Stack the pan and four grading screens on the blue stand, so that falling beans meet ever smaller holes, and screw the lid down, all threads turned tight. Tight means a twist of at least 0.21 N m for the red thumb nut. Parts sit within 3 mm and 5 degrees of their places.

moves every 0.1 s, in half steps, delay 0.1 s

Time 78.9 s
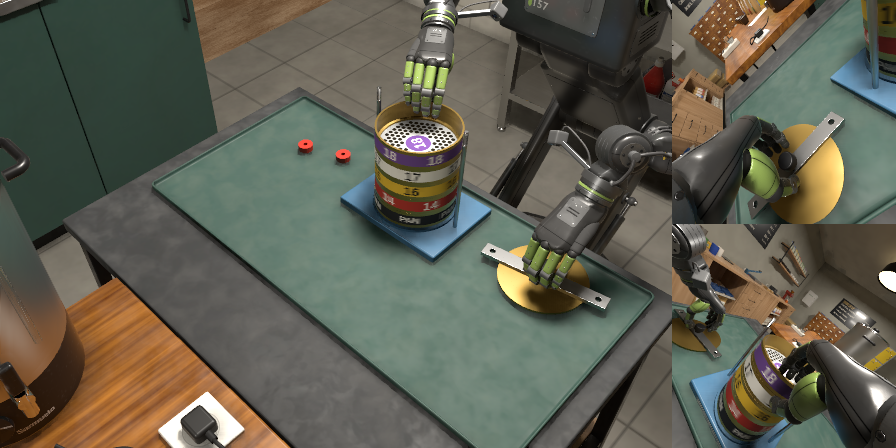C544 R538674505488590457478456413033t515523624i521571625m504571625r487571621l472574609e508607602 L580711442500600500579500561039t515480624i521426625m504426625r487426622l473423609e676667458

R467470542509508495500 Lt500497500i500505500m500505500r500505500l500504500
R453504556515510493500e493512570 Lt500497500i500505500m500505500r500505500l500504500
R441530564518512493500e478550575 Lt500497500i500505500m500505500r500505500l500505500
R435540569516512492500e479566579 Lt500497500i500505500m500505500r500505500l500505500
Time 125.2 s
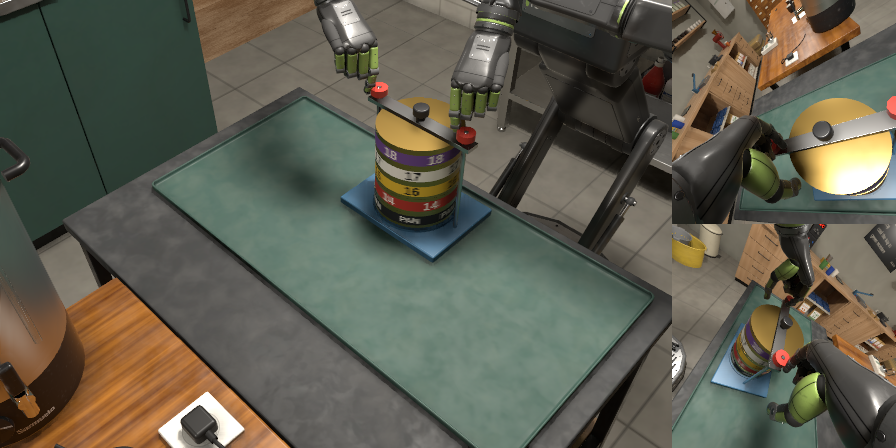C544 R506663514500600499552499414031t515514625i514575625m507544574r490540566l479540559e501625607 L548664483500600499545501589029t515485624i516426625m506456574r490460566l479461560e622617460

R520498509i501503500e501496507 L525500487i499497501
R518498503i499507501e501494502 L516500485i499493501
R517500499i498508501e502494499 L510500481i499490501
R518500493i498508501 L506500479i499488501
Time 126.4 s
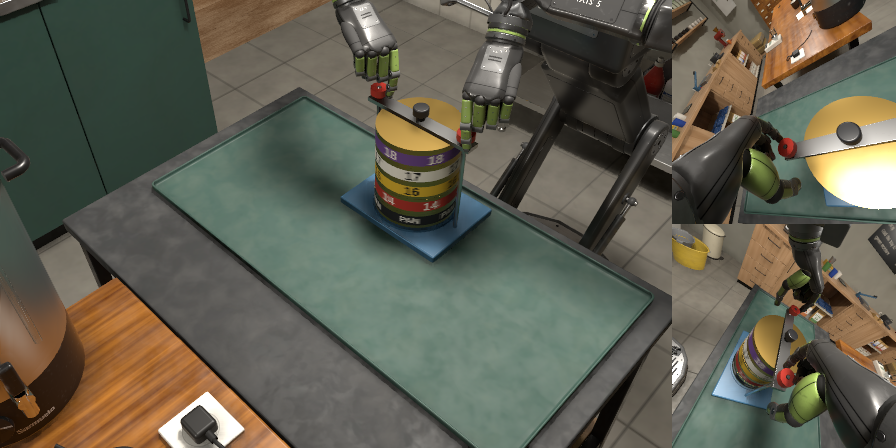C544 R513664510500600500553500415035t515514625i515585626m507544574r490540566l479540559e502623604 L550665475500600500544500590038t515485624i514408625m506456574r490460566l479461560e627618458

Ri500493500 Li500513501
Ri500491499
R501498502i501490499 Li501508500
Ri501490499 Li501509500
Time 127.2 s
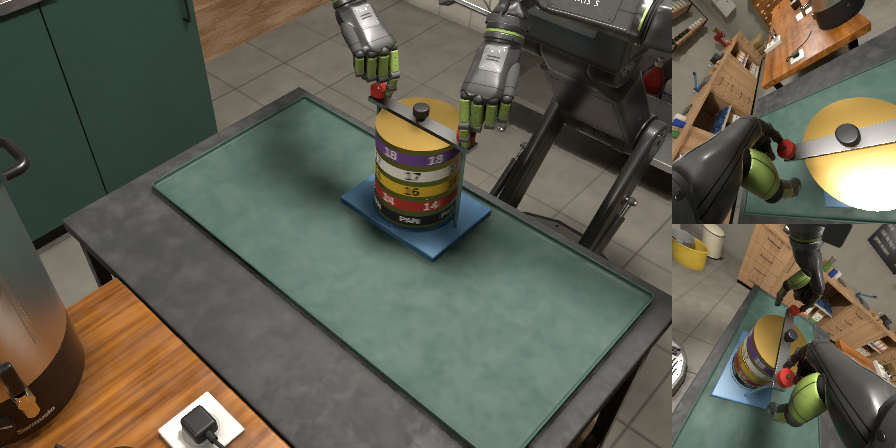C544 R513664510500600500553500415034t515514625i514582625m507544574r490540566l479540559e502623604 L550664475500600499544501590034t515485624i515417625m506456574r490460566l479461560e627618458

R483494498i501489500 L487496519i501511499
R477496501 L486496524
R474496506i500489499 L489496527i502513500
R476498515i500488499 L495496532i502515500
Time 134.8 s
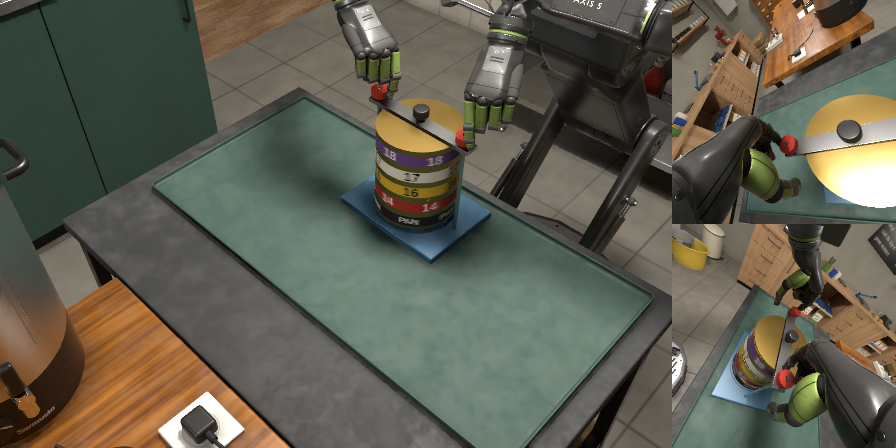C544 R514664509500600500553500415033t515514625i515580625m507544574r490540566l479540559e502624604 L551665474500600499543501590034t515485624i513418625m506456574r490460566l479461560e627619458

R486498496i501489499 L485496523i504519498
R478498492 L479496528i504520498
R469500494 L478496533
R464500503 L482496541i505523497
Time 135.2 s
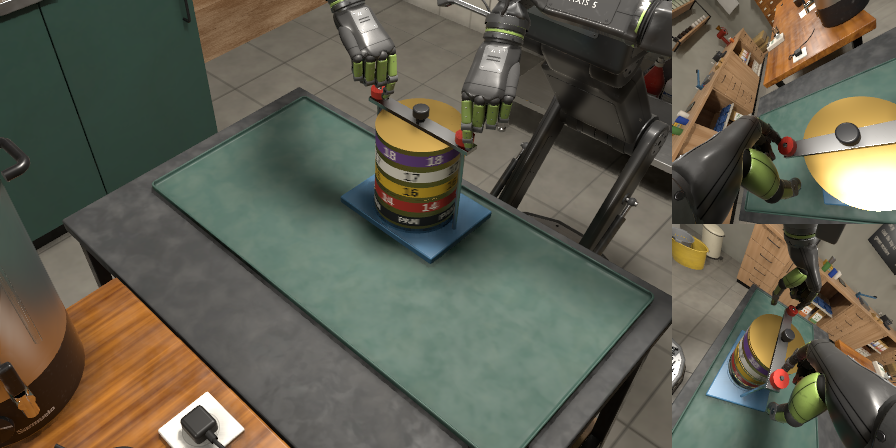C544 R512664507500600500553500415031t515514625i516576625m507544574r490540566l479540559e502624601 L550664475500600499542501591035t515485624i512415625m506456574r490460566l479461560e625618458

R461498516i499494499 L490496544i506527497
R471496534i499498500e499498511 L504496543i505530496
R486494550i499507501 L521496529i501527496
R509494549i500508501 L525496515i498495501e507494499
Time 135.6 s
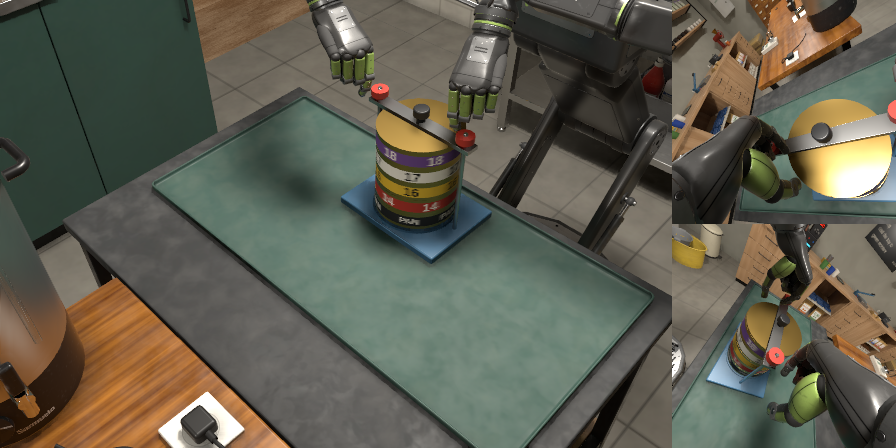C544 R503664512500600500552499415028t515514625i515571625m507544574r490540566l479540559e502625603 L547664483500600499545501589023t515486624i518439622m506456574r490460566l479461560e621618460

R526500541i500507501 L523500509i497483503
R542500525i500503500 L524502504i497481503
R552498509 L526502500
R552496488 L531498493
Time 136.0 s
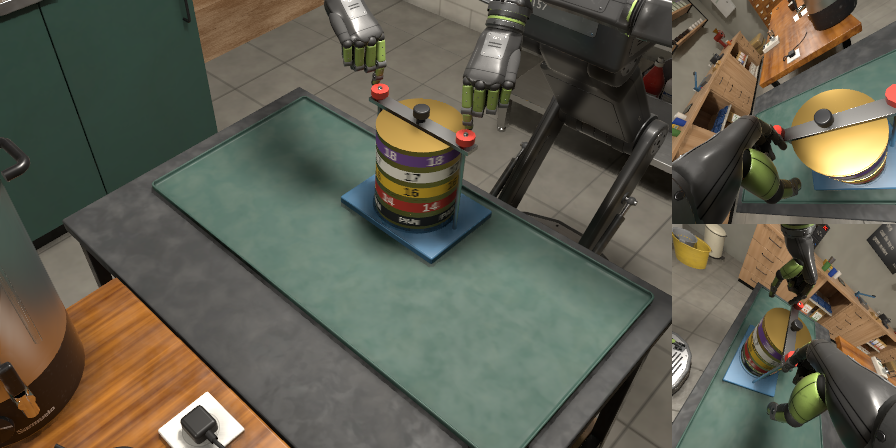C544 R510664519500600500553500415032t515514625i515579626m507544574r490540566l479540559e502625612 L553664484500600499545501590031t515485624i516424625m506456574r490460566l479461560e624617460

R544498469i500501500e503486469 L530496483
R525498454 L520496468
R504496448 L503498453
R492498455 L482500453
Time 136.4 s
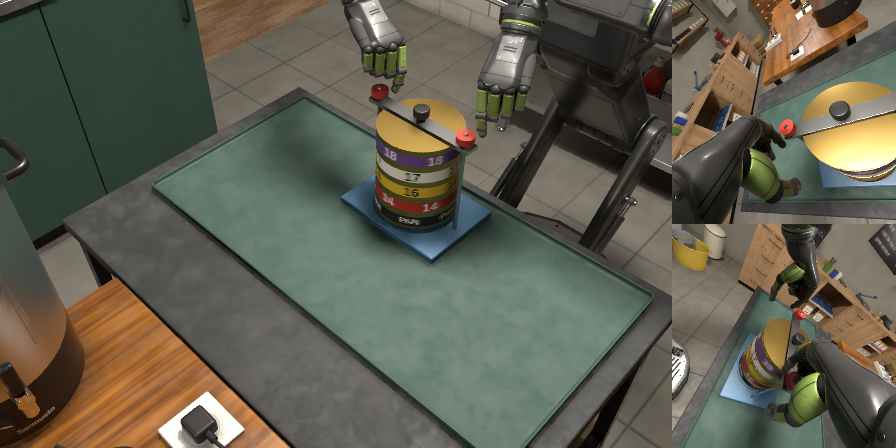C544 R517664512500600500553500415032t515514625i515579626m507544574r490540566l479540559e502623607 L557664479500600499545501589032t515486624i515421625m506456574r490460566l479461560e630618457

R489500470 L462500466
R491500489 L458498483
R497498500 L465498498
L478498505
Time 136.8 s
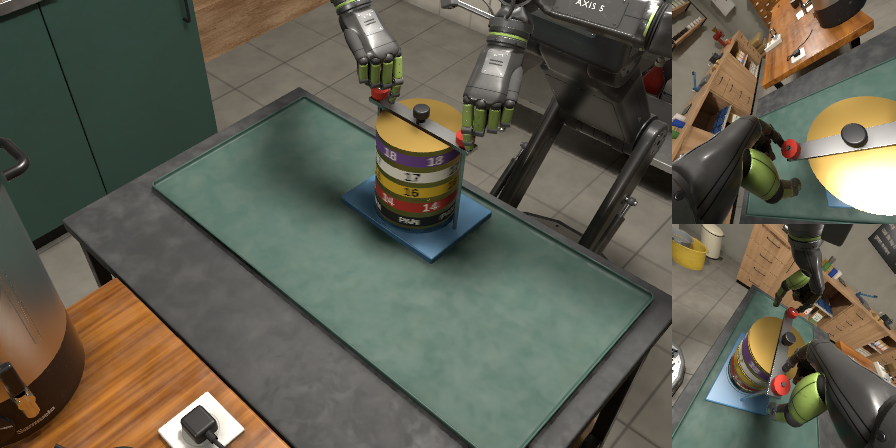C544 R515664506500600500553500415033t515514625i515579626m507544574r490540566l479540559e503623600 L550664472501600500545500590032t515486624i515421625m506456574r490460566l479461560e629619457

L493498504
hold
hold
hold
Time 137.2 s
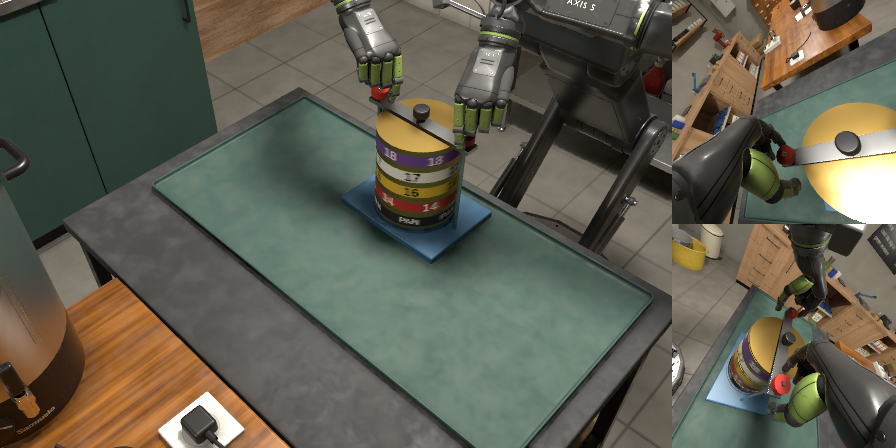C544 R515664506500600500553500415033t515514625i515579626m507544574r490540566l479540559e503623600 L548664473500600499545500589032t515486624i515421625m506456574r490460566l479461560e626620458

L501498502
hold
L498500501
L496500498
hold
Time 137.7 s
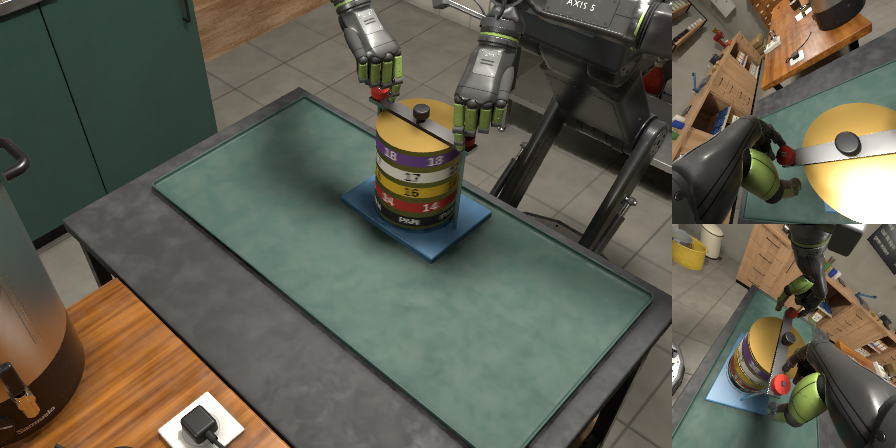C544 R515664506500600500553500415033t515514625i515579626m507544574r490540566l479540559e503623600 L547665473500600499545501590032t515486624i515421625m506456574r490460566l479461560e626620458

L500498500
hold
hold
R503500500t500505500i500495500 L502496496t500494500i500505500
R503502497 L504494492
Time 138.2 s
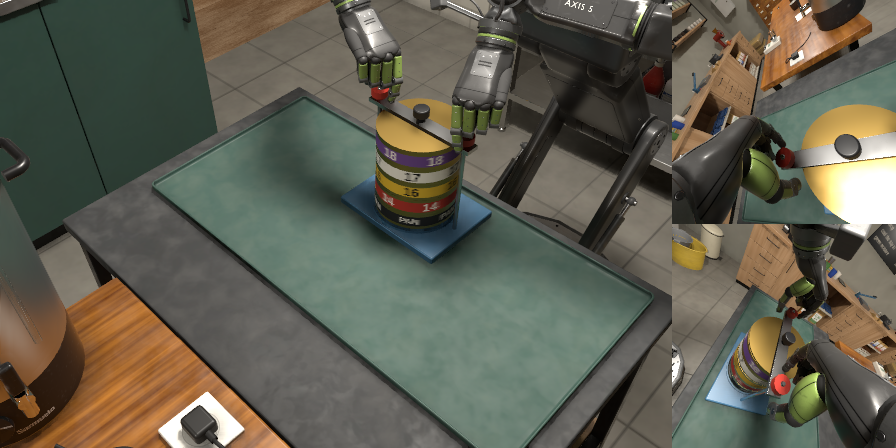C544 R515664506500600500553500415033t515514625i515579626m507544574r490540566l479540559e503623600 L546665472500600499545501590032t515486624i515421625m506456574r490460566l479461560e625620458

Rt500505500i500494500 L504496492i500505500
R503498500500502500500t500505500i500494500 L503496497500502500500t500496500i500505500e504496499
Rt500505500i500494500 Lt500496500i500505500e503494500
R501498502500502500500i500494500 L501496502500502500500t500496500i500505500
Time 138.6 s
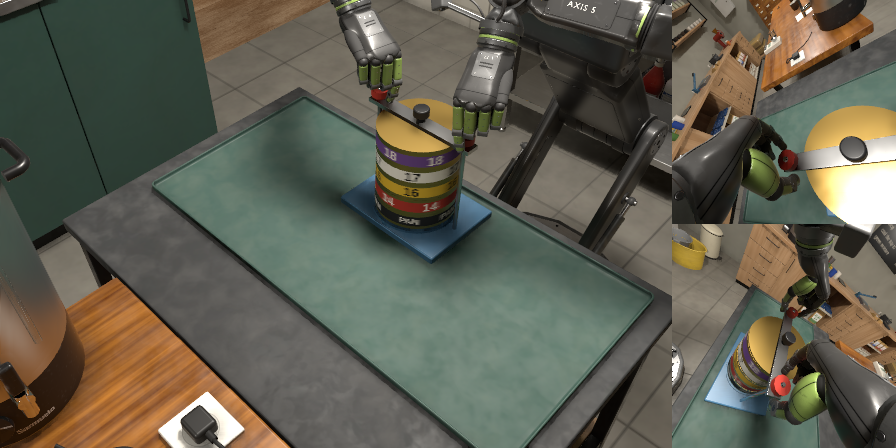C544 R515664505500600500552500415024t515520625i515573626m507544574r490540566l479540559e503623599 L547664471500600499545500589023t515480624i515427625m506456574r490460566l479461560e626619458

R501498502500504500500t500505500i500494500 L501498502500504500500t500496500i500505500
R501498502498510501500t500505500i500494500 L502498499500510500500t500496500i500505500
R501498502498532501500t500505500i500499500 L503500500500534500500t500496500i500501500
R500498503500558500500t501506499i501492498 L503498503500558500500t500495500
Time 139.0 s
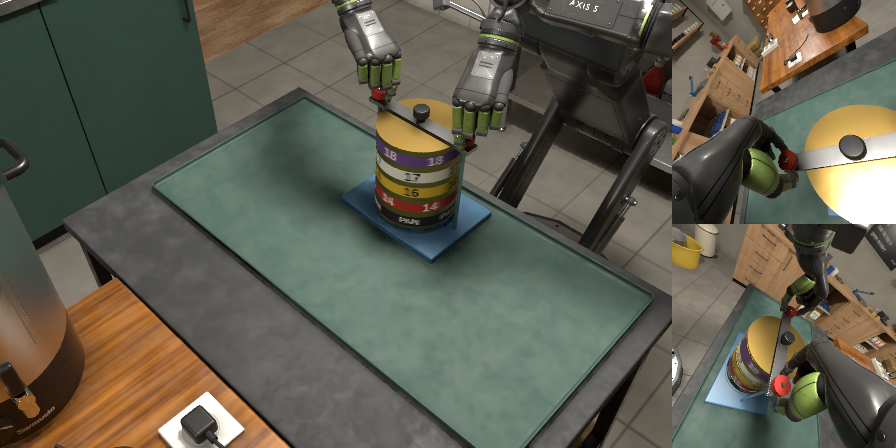C544 R515664505500600500549500413016t515525625i515568626m507544574r490540566l479540559e503623600 L547664471500600499549500587016t515475624i515432626m506456574r490460566l479461560e627619457

R501498504500572500500t502518494i503480493m500500498r500500498l500500499e512450524 L504498502501572502500t500495499i500507499
R501498502500578500500t503529489i505468487m500500497r500500497l500500497 L504498502501576502500t501484495i503521494m500500497r500500498l500499498
R501498502500580500500t503532487i506464484m500500497 L504498502500580500500t502473490i505533487r500500497l501500497
R503498503500580500500m500500497r500500497 L503498503500580500500t502470487i506536484m500500497l501500497e538522490
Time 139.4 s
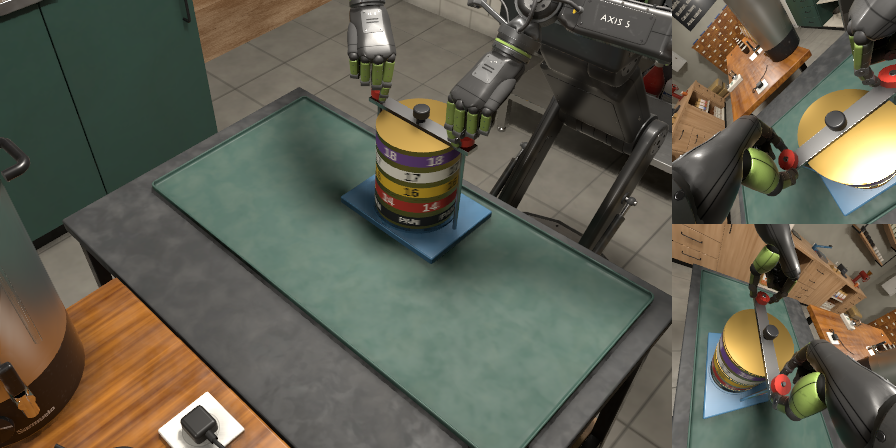C544 R515664506500600500502500400013t516528624i516567626m507544572r490540564l479540558e505614605 L547664471500600500584500554013t516472624i515431626m506456574r490460566l479461559e638624453

R501498504500582500500m500500497r500500497l501501498 L503498503500580500500t502470488i506536484m500500497r500500497l501499497
R501498504500582500500m500500497l501501498 L503496503500582500500m500500497r500500497l501500497
R498498504500582500500i505466485m500500497r500500497l501501498e534454447 L501496504502582499500i506535485m500500497l500500498
R499498506500582500500m500500497l500500498 L503498503502582499500m500500497r500500497l500500498
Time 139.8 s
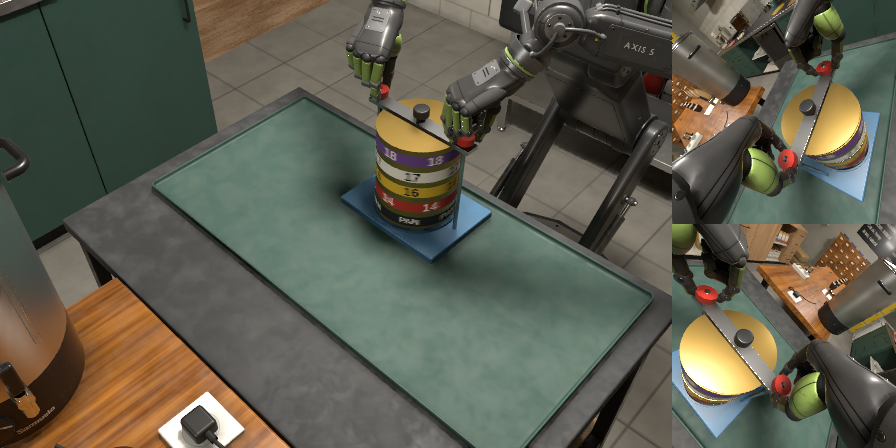C544 R515665505500600499446500416012t515528624i516566626m507544568r490540561l479540555e510603601 L547664470500600499600500497011t515470624i515433625m506456569r490460562l479460555e643629451

R499498506501582502500m500500497r500501497l500500498 L503498503500580500500
R499498506503576500500e538478433 L504498505500576500500m500500497r500499497l500499498
R501498507502550499500m500500497r500501498l500501498 L502498506502548499500
L502496506502518499500m500500497l500499498
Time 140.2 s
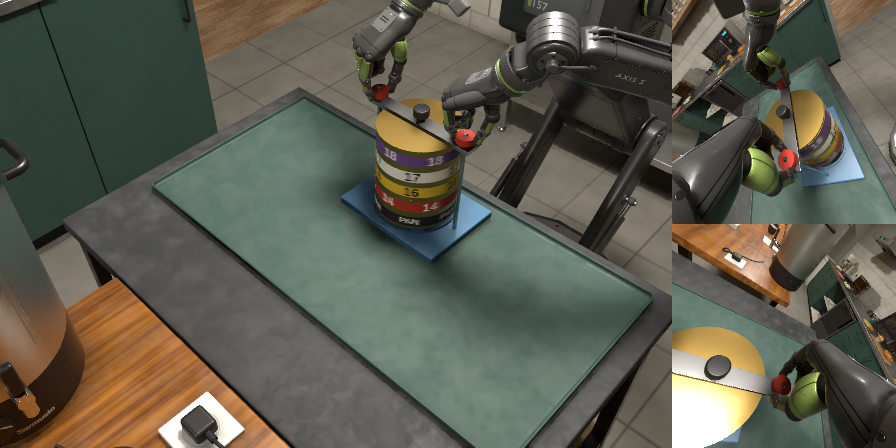C544 R515664505500600499408499460012t516528624i517566626m507544565r490541558l479541553e518596588 L547664470499600499582500442011t515470624i515433625m506456566r490460559l479460553e637635452

Lm500499498r499499499
Rm500501499r500501499
R501498504500500500500
Lm500500499r500499499l500499499
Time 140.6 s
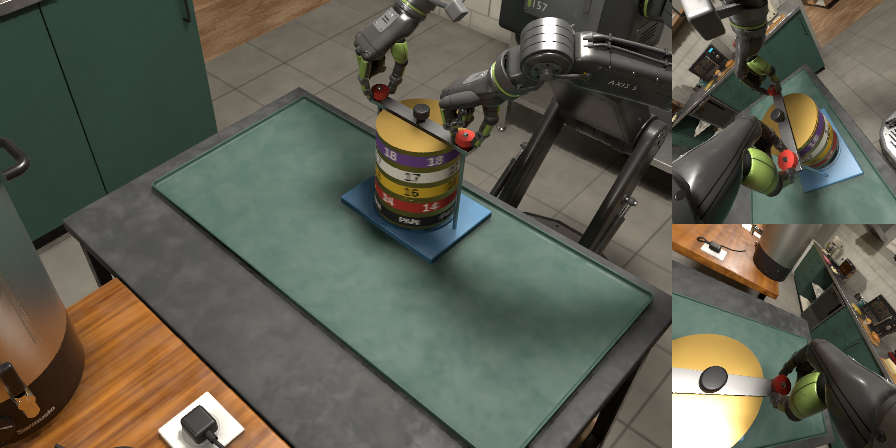C544 R515664505500600499405499468012t516528624i517566626m507544563r490541557l478541551e519595586 L547664470499600500577500436011t514471624i515433625m506455563r490459557l478459552e636635452

Rt504532487r499501499
hold
R501498504500500500500
hold
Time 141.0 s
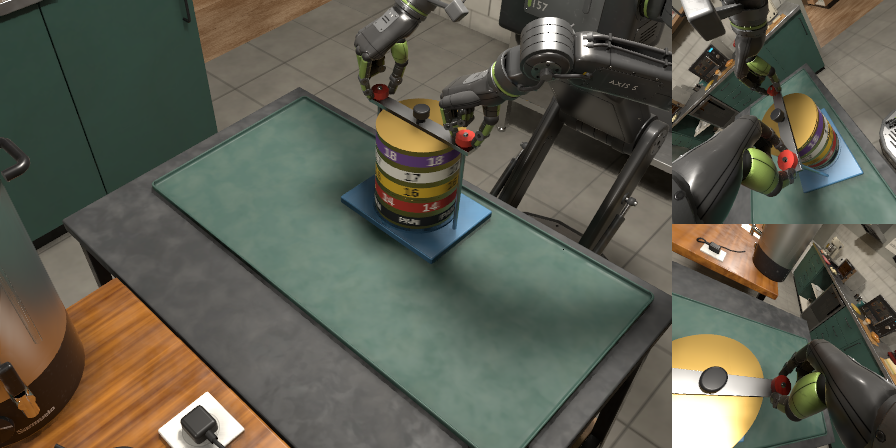C544 R515664505499600499405499468013t516528624i517565626m507545562r490542556l478542551e519595586 L547664470499600500577500436011t514471624i515433625m506455562r490458556l478458551e636635452

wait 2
Rt503530488i504469486r500501500 Lt504471489i506533486r500499500
R502498506502492499500t501515496i501484495 L504496505499492498500t502486496i503517495
R501498507502478499500t500499500i500501500r500499500 L504496505499480498500t500501500i500499500r500501500
R501498507502450499500t500498500i501502500r500499500 L504496505502450499500t500503500i499498500r500501500
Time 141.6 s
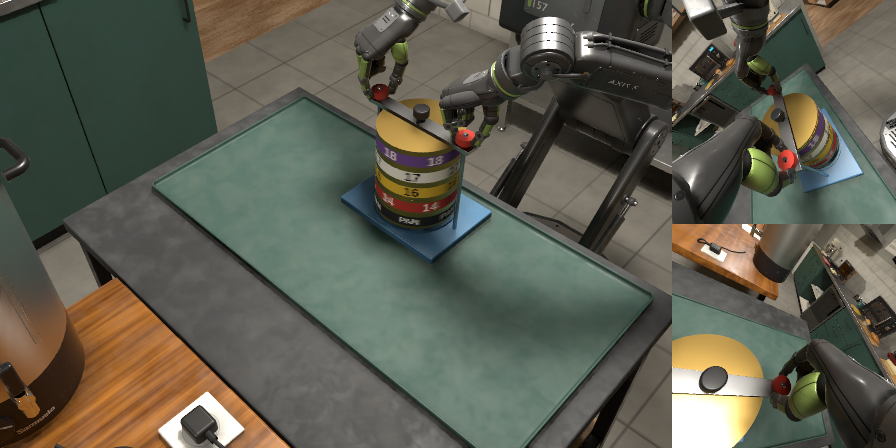C544 R515664505499600499406499466013t516527624i516565626m507545562r490543556l478542551e519595586 L547664470499600499578500438012t514471624i515433626m506455562r490457556l478458551e636635452

R502498506502424499500t499497500i501504500e463528559 L503498503500422500500t501504500i499496500
R504500505502410499500t498490500i500510500m500499503r500499502l500499501 L500498503500410500500t501512500i500490500m500501503r500501502l500501502
R503500503500408500500t499491500i499511500m500498507r500499504l500499503 L500498503500408500500i500490499m500501506r500501503l500501503
R498500501499410498500t499494500i498508500m500499508l500499503e467550548 L498498501500412500500t501507500i501494499m500500507r500501507l501502506
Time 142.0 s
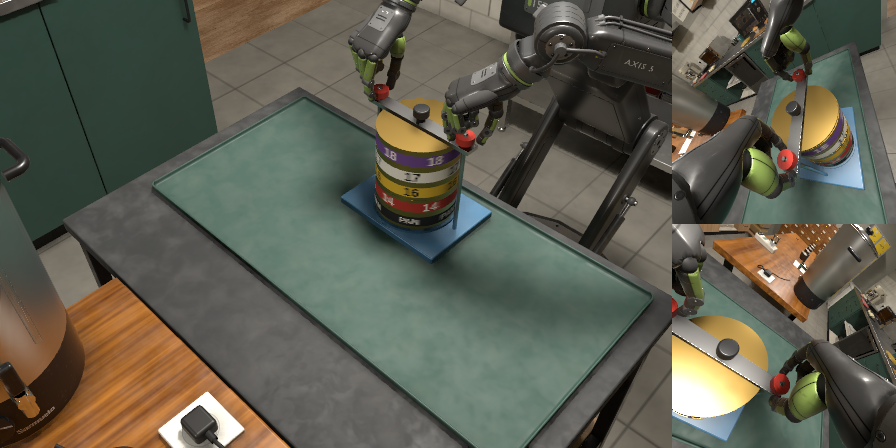C544 R515664506499600500433500426020t516523625i517571626m507545563r490542556l478541551e512600597 L547664471500600499598500482020t514476624i514427626m506456563r490459557l478458551e643631451

R498500501499414498500i499501500m500499507r500499506l501498506 L498498501500414500500i501500500m500500506l500501504e479464509
R500498500499416498500m499500505l500500503e470564517 L500498503500416500500i500503500m500500506
R503498500499420498500r500500504l500500503e467588501 L503498503498420501500r500500502l500500502
R501498502500418500500m500501502r500500502l500500502 L503498503498418501500r500500502
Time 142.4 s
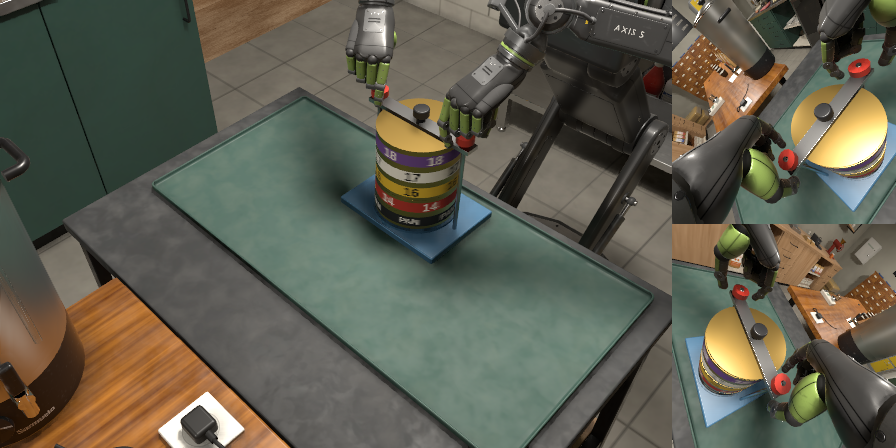C544 R515665506499600500483500401029t515516624i515578626m507543571r490540562l478539556e506611605 L547664471501600500593500538029t514483624i515421625m506456570r490460563l478460556e640624453

R500498503500412500500r500500502l501499503 L501498502500412500500m500500501r500500502
R503496503500428500500l501500501 L503496503501428502500r500500502l500500501e442476524
R503500503498464501500r500500501l501500501 L502496506501464502500
hold
